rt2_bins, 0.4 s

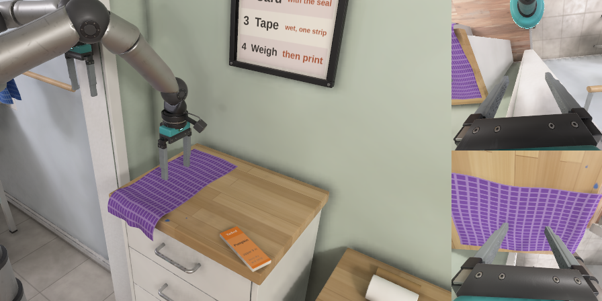R 411 -397 1063, -2 1 -100, -100 0 2, 80. L 400 -39 1220, 0 0 -100, 0 100 0, 80. Camera -252 -1021 1617, 72 50 -48, 58 -82 3

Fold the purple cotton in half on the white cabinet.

0 132 128 109 128 130 128 0 128 128 128 128 128 128 0
